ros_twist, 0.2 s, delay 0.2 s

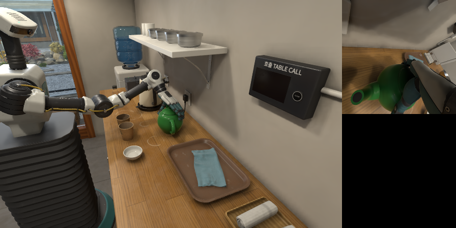R 674 -169 83, -11 -9 -99, 62 -79 0, 96, tips 0 -20 118, 23 119 115, 3 122 115, -15 119 113, -31 125 84. Camera 357 -1011 555, 32 83 -46, 93 -36 -1

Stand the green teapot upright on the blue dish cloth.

twist: {linear: {x: -0.002, y: 0.001, z: 0.001}, angular: {x: 0.00, y: 0.00, z: 0.00}}
gripper: {position: 0.096}
thumb: {thumb_x: 0.012, thumb_y: 0.004, thumb_z: 0.005}
index: {index_x: 0.000, index_y: -0.006, index_z: 0.001}
middle: {middle_x: 0.000, middle_y: 0.000, middle_z: 0.000}
ring: {ring_x: 0.000, ring_y: 0.000, ring_z: 0.000}
little: {little_x: 0.000, little_y: 0.000, little_z: 0.000}
